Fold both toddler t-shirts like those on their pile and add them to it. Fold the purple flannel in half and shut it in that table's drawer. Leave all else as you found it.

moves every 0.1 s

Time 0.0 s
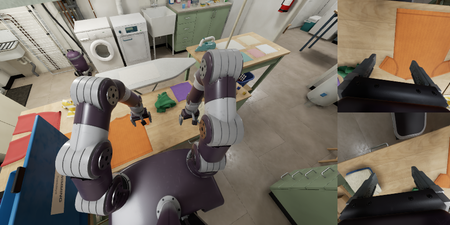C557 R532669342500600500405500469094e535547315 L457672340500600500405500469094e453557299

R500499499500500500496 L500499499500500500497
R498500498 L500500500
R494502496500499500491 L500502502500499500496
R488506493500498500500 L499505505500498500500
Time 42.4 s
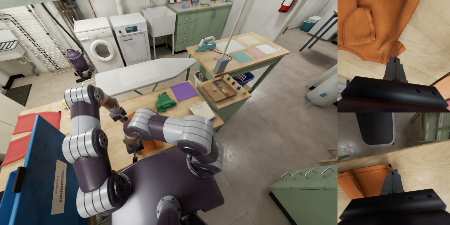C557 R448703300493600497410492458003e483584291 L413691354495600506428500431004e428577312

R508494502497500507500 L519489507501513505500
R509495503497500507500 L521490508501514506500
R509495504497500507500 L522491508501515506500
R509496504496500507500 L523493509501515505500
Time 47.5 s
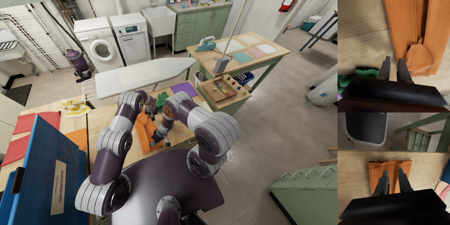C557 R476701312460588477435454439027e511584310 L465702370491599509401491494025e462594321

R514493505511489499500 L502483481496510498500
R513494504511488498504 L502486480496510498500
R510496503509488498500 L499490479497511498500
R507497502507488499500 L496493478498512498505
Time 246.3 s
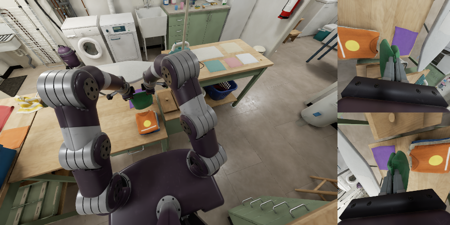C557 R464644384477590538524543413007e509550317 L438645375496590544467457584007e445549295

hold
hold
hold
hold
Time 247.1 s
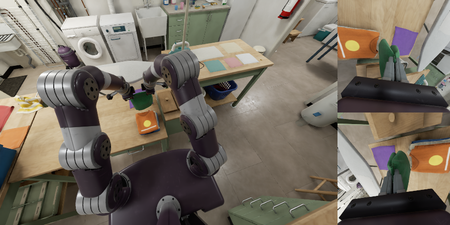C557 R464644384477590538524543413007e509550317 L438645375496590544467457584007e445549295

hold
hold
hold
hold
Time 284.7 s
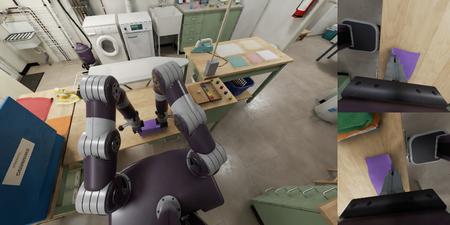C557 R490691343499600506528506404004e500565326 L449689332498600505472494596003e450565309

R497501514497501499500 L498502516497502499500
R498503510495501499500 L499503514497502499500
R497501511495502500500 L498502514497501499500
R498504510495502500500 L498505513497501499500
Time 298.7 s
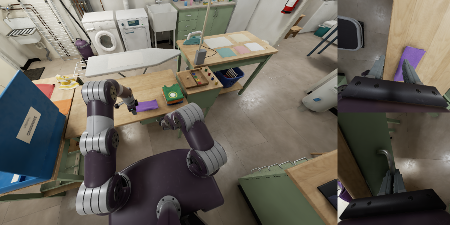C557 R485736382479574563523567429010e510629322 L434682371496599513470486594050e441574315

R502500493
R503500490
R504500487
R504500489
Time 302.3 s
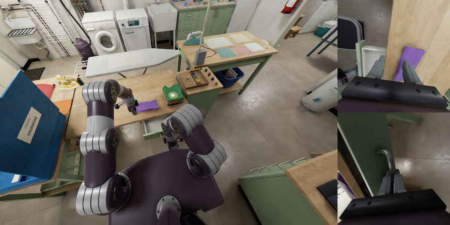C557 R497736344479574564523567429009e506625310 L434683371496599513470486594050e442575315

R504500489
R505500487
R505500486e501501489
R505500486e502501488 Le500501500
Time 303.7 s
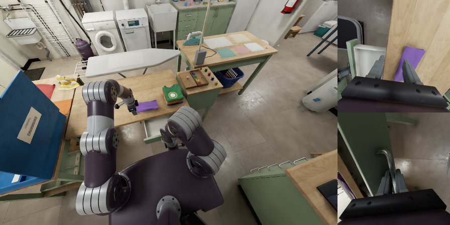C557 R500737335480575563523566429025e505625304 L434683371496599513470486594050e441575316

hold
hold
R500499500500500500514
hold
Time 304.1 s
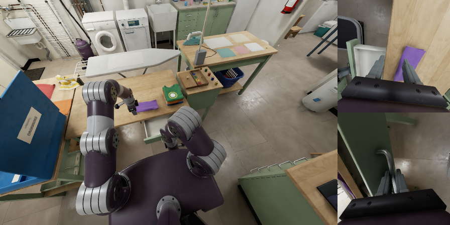C557 R500737335480575563523566429028e505625304 L434683371496599513470486594050e441575316

hold
hold
R500498498
R502496495499500500500
R503493491497500500500
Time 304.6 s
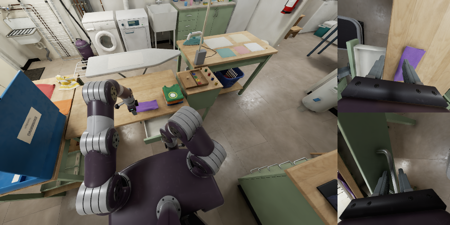C557 R500736334480576562523566428027e505624304 L434683371496599513470486594050e441575316

R504491489497500499500
R504488488497500499500
R503486490497500499500
R502485493497500499500e494483505 Le500501499
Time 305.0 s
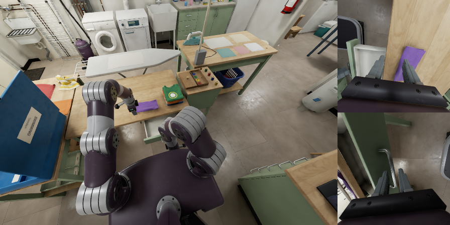C557 R502731330481579559524562425027e503618303 L434683371496599513470486594050e441575316

R502484496496500499500e494481510 Le501501499
R501482498495500499500e495478513 Le500502500
R500479500495500498500e498473512 Le500500500
R499477500495500498500
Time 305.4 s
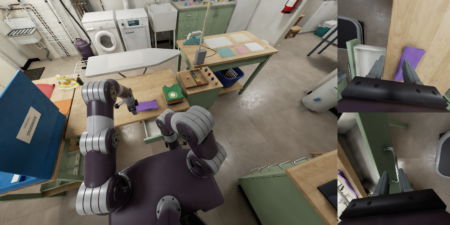C557 R502722329483583553526556421027e501608307 L434682371496599513470486594050e441574315

R499475500494500498500
R499475499494500498500
R500475500495500499500
R500477500495500499500
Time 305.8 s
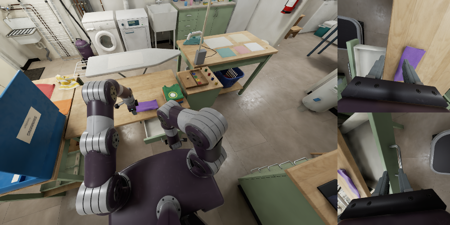C557 R502712329485587546527549417027e503595309 L434682371496599513470486594050e441574315

R500478500495501498500
R499480501495501498505
R498481504495500498500
R497481508496500499500 L500500500501500500500
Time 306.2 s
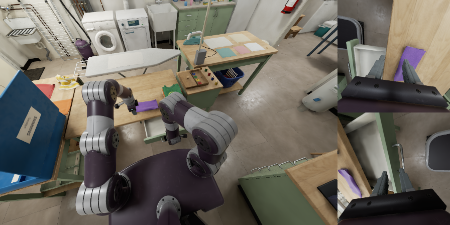C557 R501704330487591540528542414032e506583309 L434682371496599514470486594050e441574315

R495481513496500499500
R493481518496500499500 L500500501
R491481522496500499500 L499500501501501501500
R490482524496500498503 L499501502
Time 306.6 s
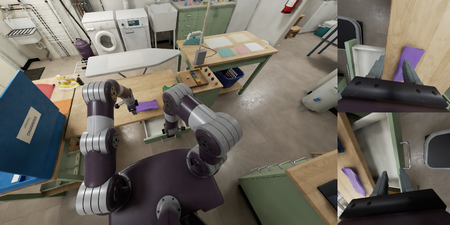C557 R498696338489593535528536411034e509574310 L434683372495599515471485594050e441575316

R490484526496500498500 L500501502
R490486528497500499500e503491509 L500502502501500500500
R489487529497500499500e502493510 L499502502
R489489528496500499504e495494519 L499502502501500500500e499502501
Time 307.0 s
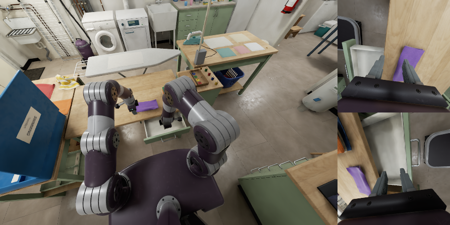C557 R493691350491595529529531409040e510570314 L433684373495599516471484594050e441576316

R488492528496500499500 L499501503e499504501
R488497527497501499500 L499503503501501500500
R486499528 L499504504502501501500
R487499526500501500504 L499504504
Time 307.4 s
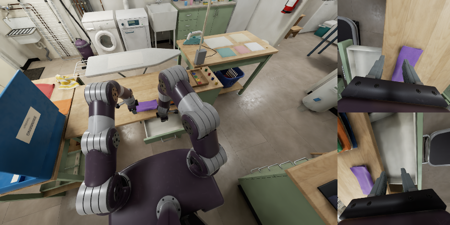C557 R488689361492596525529526408044e505568325 L433685374494598517472482594050e441577316

R490499521 L500503502
R492499516 L500502502501501500500
R493499514 L500502502
R493500514 L499503502501500500500
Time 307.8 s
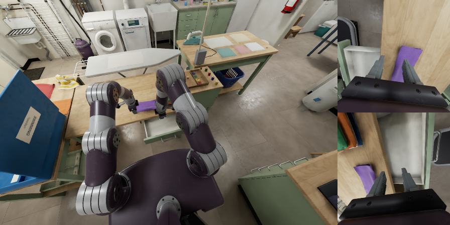C557 R485690368492596526528527408043e503569331 L433686376494598518473481594050e441579317

R493500515500501500500 L499503502
R492501517500501499504e497509506 L499504503501500500500
R491500519 L500504504
R490501519499500500497 L500506502501501500500
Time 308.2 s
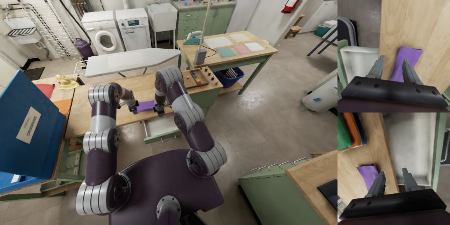C557 R482691374493596526527527408047e501573333 L432689377494598519473480594050e441582318

R488498522 L499502504
R486503524499501500500 L499506505
R484504529499501500503 L498508507501501501500
R484504529 L498509507502501501500
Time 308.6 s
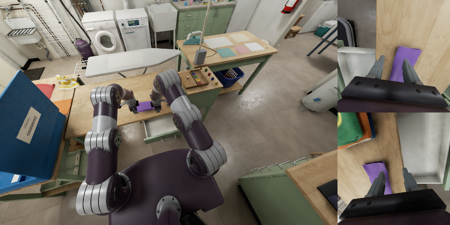C557 R475693386493597524526525407048e500579336 L432692380494598521474479594050e441585320

R488503525500501500500 L499507506
R492502517500502500500 L500504504502500500500
R495501511 L500502502502501500500
R497500505
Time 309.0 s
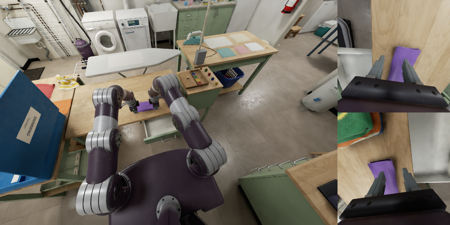C557 R472694392494597523525524406048e499586338 L431694382494597523475476594050e440588320

R499499501501500500505
hold
hold
R501499499500500500497
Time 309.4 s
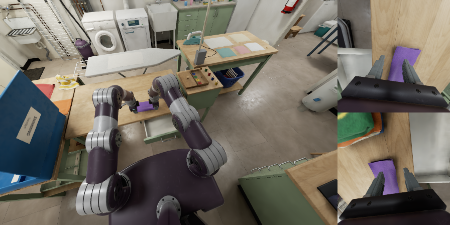C557 R472694393494597524525524406051e499587339 L431694382494597523475476594050e440588320

hold
hold
hold
R499501500499500500500 L500501501
R499504502498500500500 L500504503499501500500
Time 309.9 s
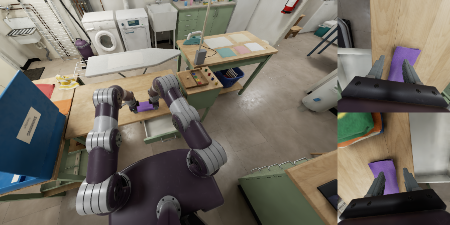C557 R471695393494597523525523406050e499587339 L431695383494597523475476594050e440588321

R498508505498499500500 L498508506498501500500
R497511507498499499500 L497511508497501500500
R496513508498499499500 L497514509498501499500
R496514508498500500500 L497514509498501499500
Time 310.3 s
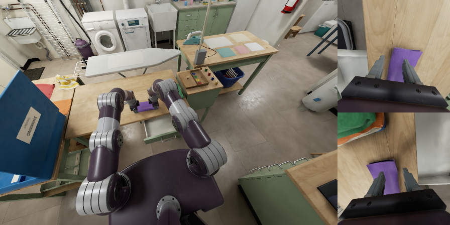C557 R470700396495598519526520406050e499594341 L430700386496598519477480595050e439597322

R498513507498500500500 L498513508498502500500
R499512505498499500500 L499512506498501500500
R499511502 L499512503
R500510500499500499500 L499511501499500500500
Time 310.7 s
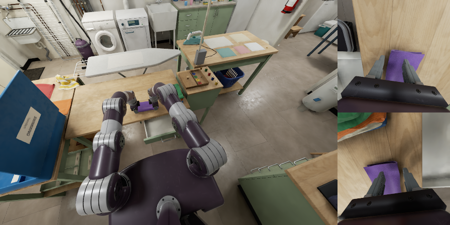C557 R469705398495599516527517405050e499603342 L429706389496599516478483596050e439607323

R500509499499500499500 L500510499
R500510500498500500500 L500509499499500499500
R500509500 L500509499498500499500
R501508500499500500500 L500508499
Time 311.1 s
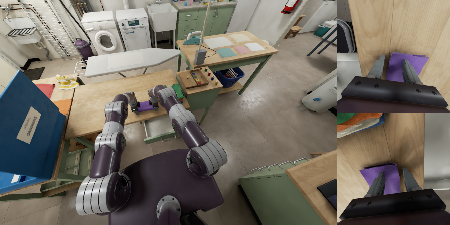C557 R469710399496599514527514405050e499609343 L429710389497599513478486597050e438614323

R501505499499500499500 L501506499499500500500
R501503499498500499500 L501503499499500500500
hold
hold
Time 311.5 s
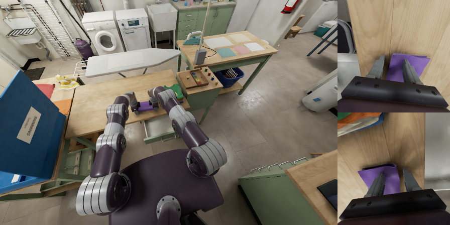C557 R469711399497599512527512405050e499613343 L429711390497599512478487597050e438618324

hold
R500502500500500500494 L500503500500500500494
R500502500500500500487 L500503500500500500488
R500502500 L500503501
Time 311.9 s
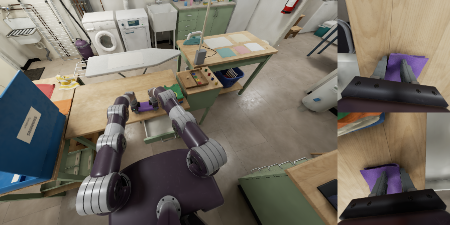C557 R469711400497599512527512405037e499614343 L429711390497599512478487597038e438619324

R500502500500500500494 L500502500500500500493
hold
R500502500500500500494 L500502499499500500494
L500503500
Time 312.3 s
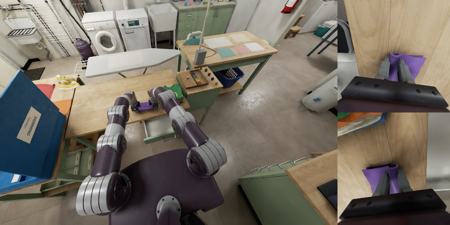C557 R468711400497599512527513405025e499614343 L429711391497599512478487597025e438620324

R500502500500500500493 L500503499500500500493
R500503501 L500503499
R501503501499500500493 L500504499499500500493
hold
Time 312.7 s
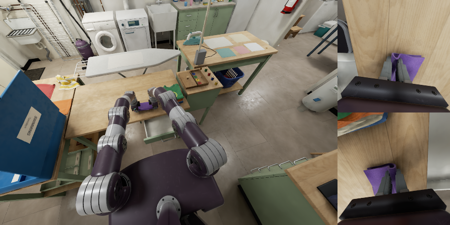C557 R468710401496599512527512405016e499616344 L428711392497599512478487597016e438622324

R501504500500500500492 L500504499499500500492
R501504501 L500504499
R500504501500500500493 L500505500500500500493
R500505501499500500493 L500505500500500500493
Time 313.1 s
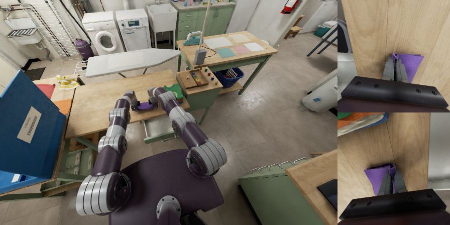C557 R468710402496599512527513405012e499617344 L428710393497599513478487597009e438625323

R501505501499500499494 L499506499499500500495
R502505500500500499494 L499506498499500500495
R501505500500500500494 L499506498
hold
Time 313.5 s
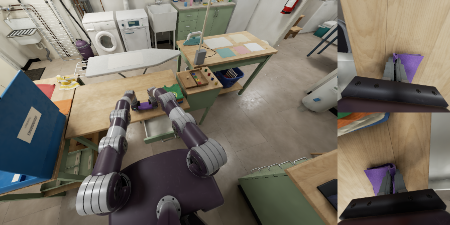C557 R468710402497599512527513405012e499618344 L428710393497599513478487597008e438627323

hold
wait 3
R502502499500500500500 L500503497500500500500
R502498499501501500500 L500499497501499500500
R502492499 L500493497
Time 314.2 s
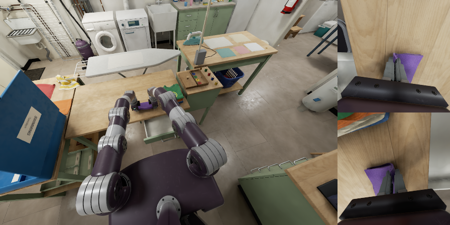C557 R468710402496599513526514404010e499616343 L429710393497599514477486596007e438622324

R502487499501501500495 L499487497501499501500
R502482499502501500495 L499483497501499501500
R502480498502501500500 L500481496501498501500
R502479497502501500500 L501480495501498500500
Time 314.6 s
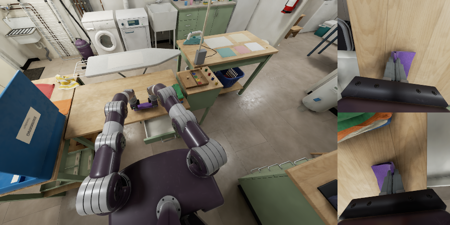C557 R468704401496599515525516404005e499607342 L429704391496599515476484596005e439611323

R502480497502500500500 L501480495502499500500
R502480496 L501479495502499501500
R503479496501499500500 L501478494
R503478495502499501500 L502478493501498501500
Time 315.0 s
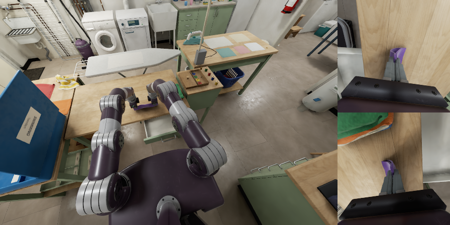C557 R469696400496598517525518405005e499598341 L430696390495598517475482595005e439600323

R504479494502499501500 L502479492502499501500
R504481493502499500500 L503481491502499501500
R505484493502499500500 L504484490502499500500
R506487492502499500500 L505487489501498500500
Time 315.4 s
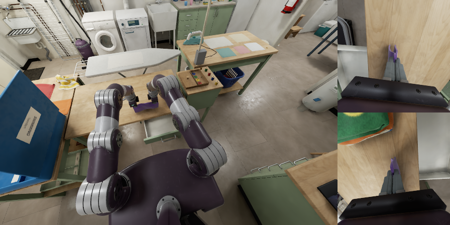C557 R470689398494598520526521406005e500588340 L431689387494598520474479594005e440589321

R508489490501499500500 L507490487501498500500
R511490487501498500500 L510491484
R514491484501498500500 L512491482501499501500
R516492483501499500500 L514492480501498501500
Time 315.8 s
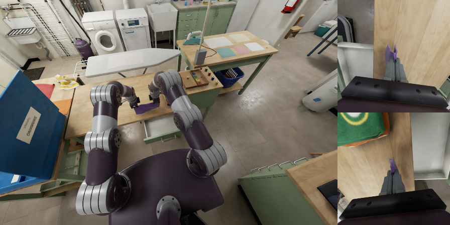C557 R474685393493597521528522407005e502580337 L435685381494597522472478593005e443581318

R516493483501499500500 L515493480
R516495483502499500500 L516495482501499500500
R517496484 L515497483501499501500
R517498486501499500500 L516499485
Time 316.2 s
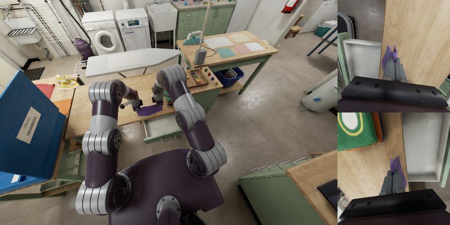C557 R480683387493597523529524407005e505573335 L442683375493597523471476593005e447575316

R517500488 L517501486500499500500
R519503488 L518503486
R520504488 L519504486
R520505489 L520505487
